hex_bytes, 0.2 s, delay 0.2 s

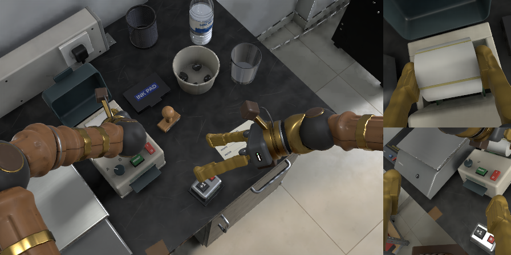R 31 752 283, -89 44 -7, 22 56 80, 100. L -209 904 419, -42 76 49, 76 0 65, 63. Camera 1017, 0 91 41, 100 0 0

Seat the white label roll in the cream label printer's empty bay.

8008008008008008000007D5802838800800800764
